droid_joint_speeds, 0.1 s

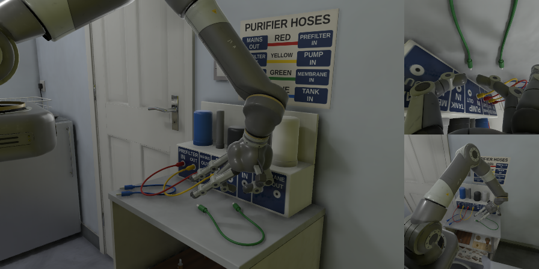R joints 5 55 -28 99 -98 -66 -25, 597 -132 65, 13 41 -90, -88 47 9, 18, tips 0 -22 158, 30 125 157, 0 19 160, -30 124 158. Torso joints 830. Camera 40 -728 394, 57 79 -21, 81 -59 0

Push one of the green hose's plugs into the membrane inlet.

[0.02, 0.08, 0.03, -0.03, 0.04, 0.04, -0.06, 0.88, 0.000, 0.000, 0.000, 0.000, 0.000, 0.000, 0.000, 0.000, 0.000, 0.000, 0.000, 0.000, -0.001]
